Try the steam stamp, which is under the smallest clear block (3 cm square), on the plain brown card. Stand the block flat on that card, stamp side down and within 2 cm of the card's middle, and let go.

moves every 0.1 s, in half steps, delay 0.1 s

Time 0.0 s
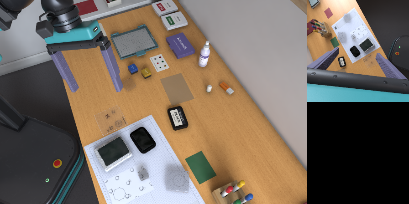C559 R464638341521591464406529520128e426582364

hold
R506510494499496501500
R514528486498492504494
R523548475497486506500
R532564467494478508478
R536576460494474511500
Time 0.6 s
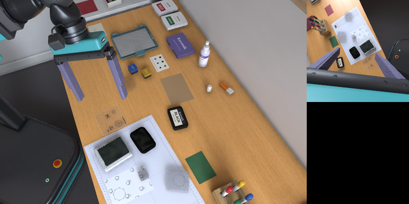C559 R467646337520591464404526511111e428586362

R539582457494474511484
R539584457496474510500
R538584458494474508484
R536586457493474510500
R536586457493472510496
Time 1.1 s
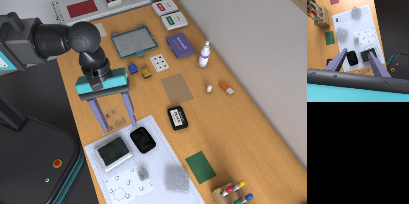C559 R478668326520591464402516486074e438604353

R535586458494472511500
R531588460494474511500
R529586461496476510500
R526580464494476508500
R519566471496480507500
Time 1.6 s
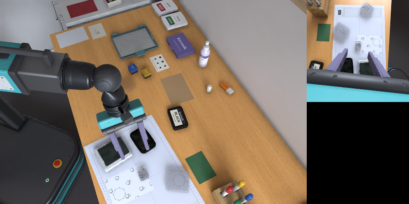C559 R487692315519591464407504462070e448624344

R510550479497484506500
R505528487
R503510494499496501500
hold
hold
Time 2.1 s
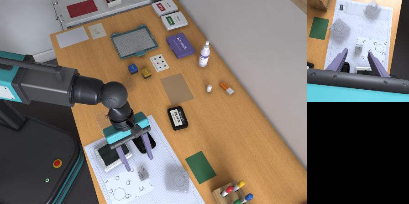C559 R489701311519591463412500453070e451634340

R500502500500502500503
R500516492
R502534484500500500490
R505546479
R509550478501502499483
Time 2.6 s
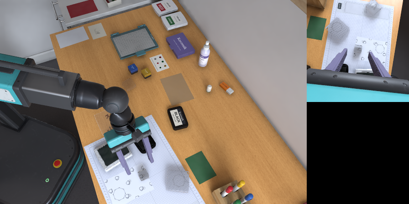C559 R489706309519591463412500453073e451637338

R509544480
R509532486
R504522493
R502512496500500500460
R500504497500500500460
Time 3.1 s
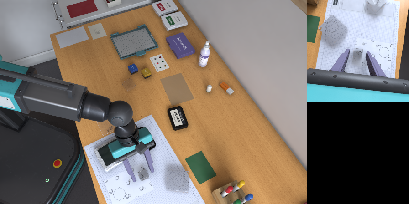C559 R491716305519591464411500454045e454646334

R501500499500500500465
hold
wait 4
R500480500
R500460500
R500448500
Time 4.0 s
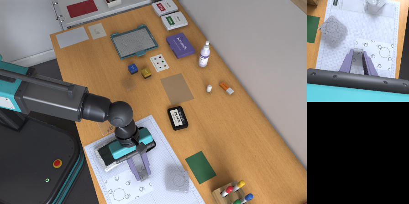C559 R491714305519591463411500454030e454645334

R499448501
R500466500
hold
hold
hold
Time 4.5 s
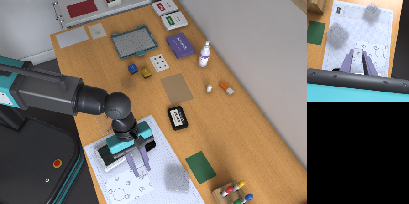C559 R491705305519591464411500454030e454636334

R507494519499496499500
R515488541500492500500
R526484564499486501500
R532486580500480500500
R535488591500476500500
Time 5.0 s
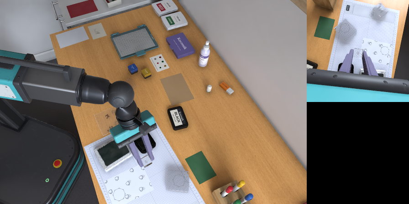C559 R495702315522591464415499447030e455635341

R538488597501474499500
R539490598501474499500
R537494600501476499500
R537496600501476501500
R537498600501474501500
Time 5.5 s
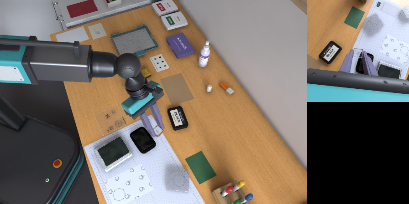C559 R505700341530591470429500429030e459633359

R538500597501474499500
R538502597501474499500
R536504598500474500500
R537508600500474500500
R536512598501474499500
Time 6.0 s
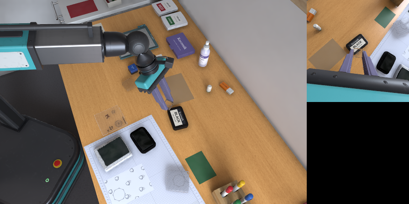C559 R515700368535591478448499414030e465633378

R535516597503476500500
R533522590503478500500
R529528580501480499500
R521530557500486500500
R512528536
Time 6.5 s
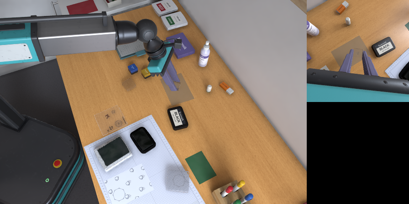C559 R523706392539591486467500406030e472638394

R505516517
hold
hold
hold
R503512503
R504524507
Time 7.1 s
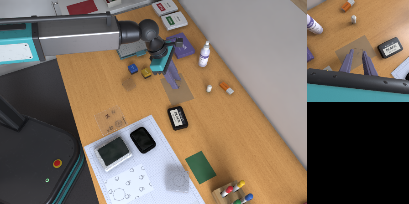C559 R524709395539591487468500405030e473641398

R504530507
R503530503
R500524500
R500516500
R500508500
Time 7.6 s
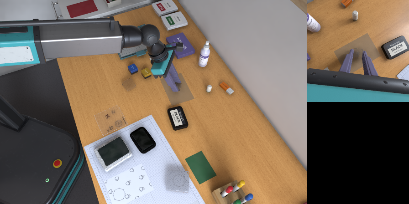C559 R525716396539591486468500405030e474647399

hold
hold
R500504500500500500526
hold
hold
hold
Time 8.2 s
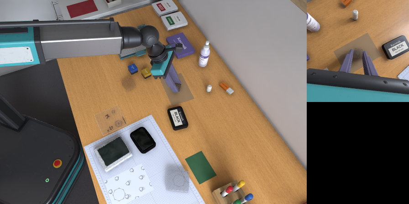C559 R525717396540591486468500405040e474648399

hold
hold
R500492500
R497478500
R491462503
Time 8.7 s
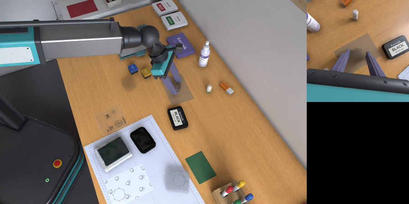C559 R525716396539591486468500405056e474648399

R489448505
R487438504
R486434505
R486442505
R487454504
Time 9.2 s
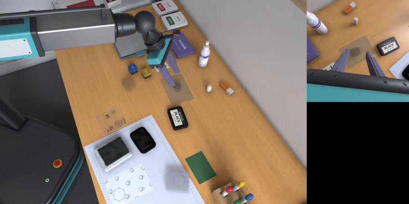C559 R522701398539591486468500405056e471635400

R491472503
hold
R500498500
hold
hold
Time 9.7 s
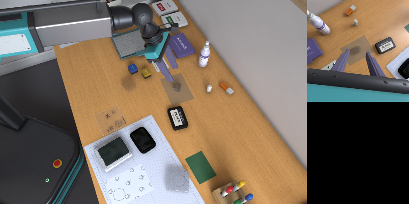C559 R520696398539591486468500405056e469630400

hold
hold
hold
hold
hold
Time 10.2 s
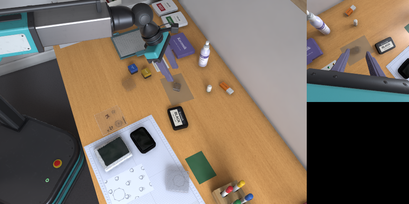C559 R520696398539591486468500405056e469629400

done
